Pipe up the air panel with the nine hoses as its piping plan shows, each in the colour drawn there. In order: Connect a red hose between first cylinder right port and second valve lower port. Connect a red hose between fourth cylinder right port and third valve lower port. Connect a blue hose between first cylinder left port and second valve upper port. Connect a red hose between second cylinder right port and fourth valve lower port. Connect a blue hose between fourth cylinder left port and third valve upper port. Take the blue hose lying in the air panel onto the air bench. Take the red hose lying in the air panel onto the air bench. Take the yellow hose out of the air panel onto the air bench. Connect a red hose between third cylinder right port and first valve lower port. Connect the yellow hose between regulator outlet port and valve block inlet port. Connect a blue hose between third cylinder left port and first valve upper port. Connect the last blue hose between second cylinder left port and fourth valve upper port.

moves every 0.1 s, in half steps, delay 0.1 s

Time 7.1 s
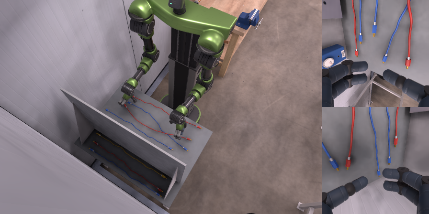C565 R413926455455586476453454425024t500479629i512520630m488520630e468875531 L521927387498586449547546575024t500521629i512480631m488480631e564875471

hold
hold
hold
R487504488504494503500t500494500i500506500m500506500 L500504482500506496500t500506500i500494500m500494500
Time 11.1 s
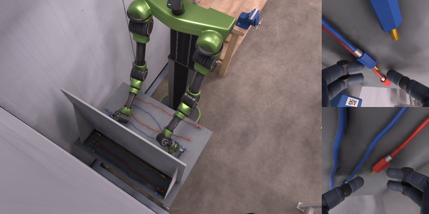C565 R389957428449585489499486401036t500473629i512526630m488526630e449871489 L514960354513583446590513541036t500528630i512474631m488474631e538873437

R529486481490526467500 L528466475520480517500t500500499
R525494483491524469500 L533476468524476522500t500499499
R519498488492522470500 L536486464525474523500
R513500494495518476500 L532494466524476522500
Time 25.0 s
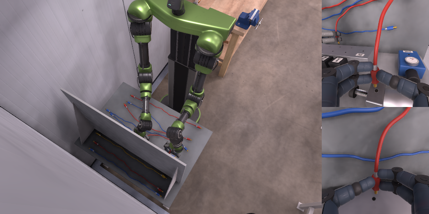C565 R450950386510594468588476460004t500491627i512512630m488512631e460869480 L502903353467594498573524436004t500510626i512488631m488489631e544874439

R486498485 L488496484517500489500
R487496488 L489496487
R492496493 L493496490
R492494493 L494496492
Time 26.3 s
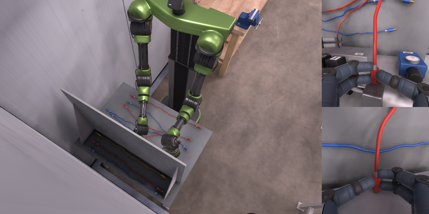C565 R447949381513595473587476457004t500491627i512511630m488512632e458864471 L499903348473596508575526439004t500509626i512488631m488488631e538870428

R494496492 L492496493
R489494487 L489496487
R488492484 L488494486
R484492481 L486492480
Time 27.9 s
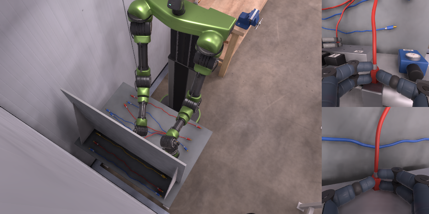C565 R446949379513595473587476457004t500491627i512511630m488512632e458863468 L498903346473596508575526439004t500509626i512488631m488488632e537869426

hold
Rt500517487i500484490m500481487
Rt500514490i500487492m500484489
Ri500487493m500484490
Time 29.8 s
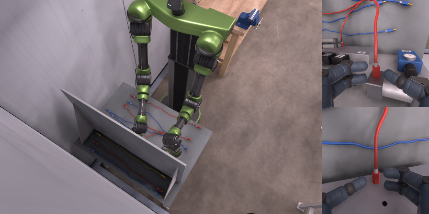C565 R446943383514595471585474454026t500478630i512521631m488521630e458867475 L501896349471595509574528439024t500521629i512480630m488480631e539870427

R499470552494544492500 L557502579508476512500
R492472560494546492500 L552512573505464506500
R486476565495548494500 L545520563502456504500
R478480569495548494500 L543526559501452502500
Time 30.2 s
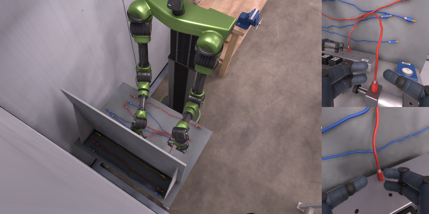C565 R446938390510593465571469437025t500479630i512521631m488521630e458870484 L510895361464593510578536448024t500521629i512480630m488480631e546874437

R471484572494548496500 L542532557500452500500
R467488577495548498500 L543536559500450500500
R464492580496548500500 L543540559497450499500
R461494584497550499500 L543544559497450499500
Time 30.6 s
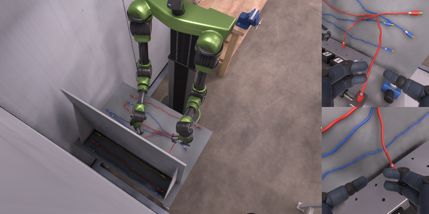C565 R442935400503592460552465422025t500479630i512521631m488521630e458874495 L516900369461592500588537471024t500521629i512480630m488480631e551876449

R459498588497550499500 L542548557496450497500
R456502587498550501500 L541550556496450497500
R454506588500548500500 L540554554497450495500
R452508588501548502500 L539556552497452495500
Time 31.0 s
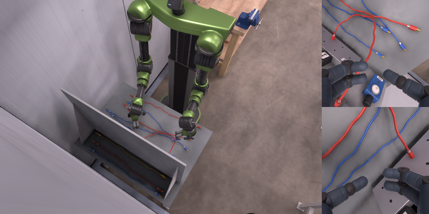C565 R435935414492591459528463411025t500479630i512521631m488521630e459876506 L523908378464592488593536496024t500521629i512480630m488480631e556876463

R452512588503548501500 L537560551497452495500
R452516587504548503500 L535560547497452495500
R453518586504550503500 L534562546496450493500
R452520584504550503500 L532562542498450492500
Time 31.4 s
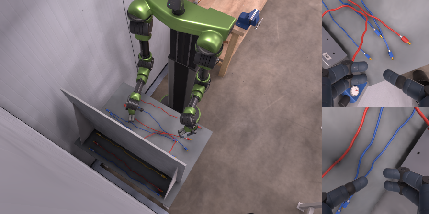C565 R427937428481591464504464407025t500479630i512521631m488521630e460876515 L529917386471593478592534520024t500521629i512480630m488480631e560875474

R456522582505550502500 L529564537498450492500
R459524579507548501500 L526564534500452491500
R462526577509548500500 L524564530500452491500
R462528572509548500500 L520564526502450490500
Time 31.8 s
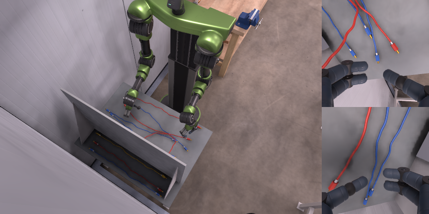C565 R419940441472592473479466408025t500479630i512521631m488521630e462876520 L534927391482594470584530544024t500521629i512480630m488480631e563873479

R468528570508548498500 L517564521502450490500
R470530566508548498500 L512564516502450490500
R477532561510548497500 L510564511503452492500
R480534555510548497500 L505562506504452491500
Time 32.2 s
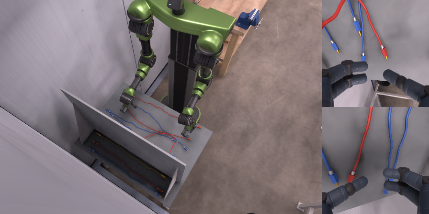C565 R414945452467593485455471416025t500479630i512521631m488521630e463876522 L537938395496595468571525566024t500521629i512480630m488480631e564873479

R484534548511548495500 L503560501504452491500
R491536545511548495500 L497558495506452490500
R496534538510544493500 L496554491507456492500
R499530530508538494500 L492546488506460495500
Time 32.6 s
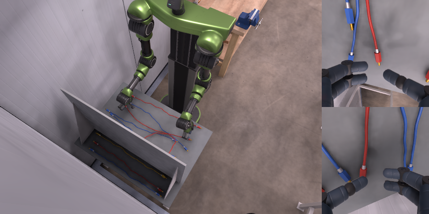C565 R411951460467594499434476429025t500479630i512521631m488521630e463876520 L538948395509595471552521583024t500521629i512480630m488480631e561875473

R502524521506530495500 L492536488504468496500
R504518516504524496500 L493526490504476496500
L497516495504484498500
R503506505 L499506498
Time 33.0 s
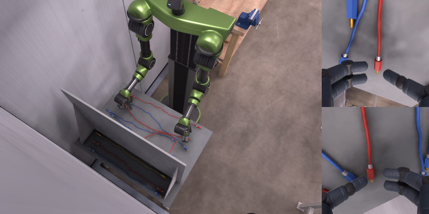C565 R411955465471595509421481442025t500479630i512521631m488521630e461876517 L537955393518595476535516592024t500521629i512480630m488480631e557876465

hold
hold
R501498502
hold
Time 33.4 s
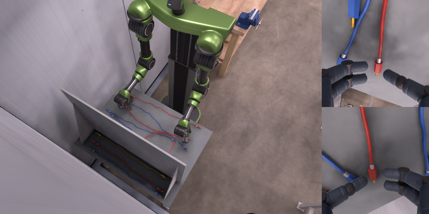C565 R411956465472595510419482444025t500479630i512521631m488521630e461876517 L537956393519596478532515594024t500521629i512480630m488480631e557876463

hold
hold
L500500500
L502500499
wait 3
R502510499503500496500 L504508503502500499500
R501520497507500492500 L506516504504500498500
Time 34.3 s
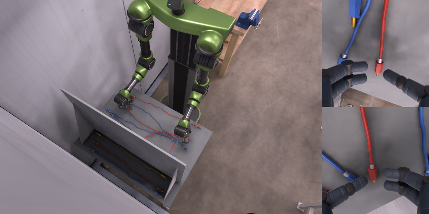C565 R411956465472595510419482444025t500479630i512521631m488521630e461876517 L537956392519596478532515594024t500521629i512480630m488480631e557876463

R501526497508500489500 L506526504507500496500
R500526500508500489500 L505530502509500496500
R500520500 L503528501509500496500
R501516502504500494500 L501520502
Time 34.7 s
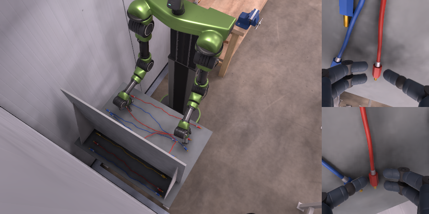C565 R411960465477596515418489443025t500479630i512521631m488521630e458876513 L537960393521596481532511594024t500521629i512480630m488480631e555876461

L501512502
hold
hold
R501504502
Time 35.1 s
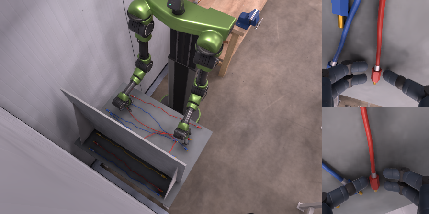C565 R411961465479596516418491443024t500480629i512521631m488521630e457876511 L538961393521596483532509594023t500520628i512480630m488480631e554876459

Rt500498501 Lt500502502
hold
Rt500503501i500496500m500496500 Lt500498502i500504500m500504500
R501506502i500495500m500495500 L501504502t500496501i500505500m500505500
R501508502t500504501i500495500m500495500 L501508502i500505500m500505500
R500510500t500504501i500495500m500495500 L500510500t500496501i500505500m500505500
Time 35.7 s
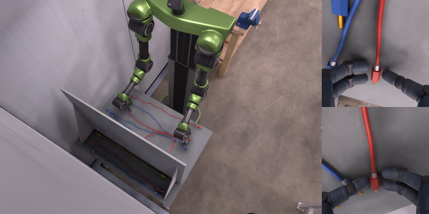C565 R411961465479597516418492443019t500482628i512518631m488518630e456876511 L538961393521596484532509594018t500518629i512482630m488482631e554876458

R500512500t500503501i500495500m500495500 L500510500t500496501i500505500m500505500
Rt500503501m500495500 Lm500505500
Rt500498502i500496501m500501500 L500510500t500502502i500500501m500501500
Rt500502500i500498500m500497499 Lt500499499i500501499m500502498
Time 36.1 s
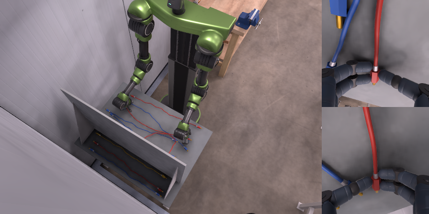C565 R411962465479597515418491443009t500487628i512513630m488513631e456876511 L538962393521596483532509594009t500513628i512487630m488487631e554876458

Rt500510494i500492496m500490494 Lt500498500i500502500m500503498
R501508502t500508496i500494497m500492496 L500508500t500498500
R501504502 L500504500
R501500502m500492496 L500502500
